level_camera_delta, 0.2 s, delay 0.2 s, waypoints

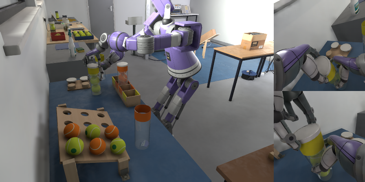R -298 555 1244, -10 65 -76, -99 1 14, 67, tips 16 6 124, 24 89 126, 6 88 126, -10 43 56. L -303 449 1239, -9 100 1, 98 10 -15, 74, tips 17 -1 125, 23 -90 125, 6 -90 125, -11 -43 56. Base. Camera 668, 0 46 89, 100 0 0

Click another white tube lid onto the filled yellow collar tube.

R501502501501500500486t499531495i498483499m500483497r500499501 L502504501498535491485t499464496i499517500m500515498r500500500 B501500500
